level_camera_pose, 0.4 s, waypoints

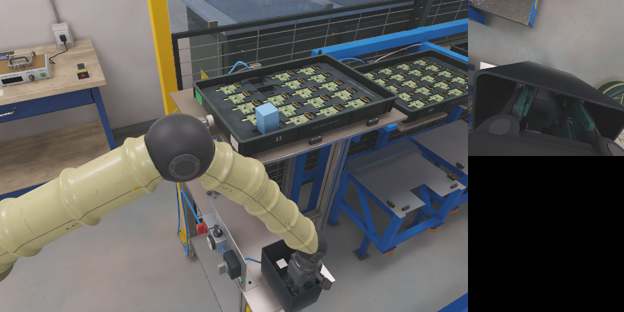R 201 942 486, 0 100 -1, -90 0 -43, 39. Camera 1007, 0 64 76, 100 0 0
R550735371500600499410500457039

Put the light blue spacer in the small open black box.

R549701377500600500405500468039
